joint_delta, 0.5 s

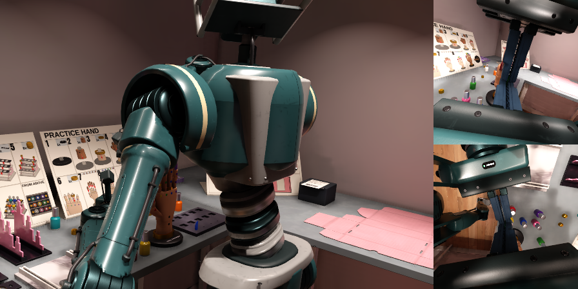R joints 104 5 -103 115 -82 74 -5, 288 45 210, 1 0 -100, 92 38 1, 2. L joints -23 38 -21 130 110 -30 -87, 289 44 183, 38 -93 0, -93 -38 0, 3. Torso joints 454. Base. Camera -479 772 527, 58 -79 -18, -79 -60 7

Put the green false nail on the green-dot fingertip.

R500500500499501500499505 L500500500500500500500527
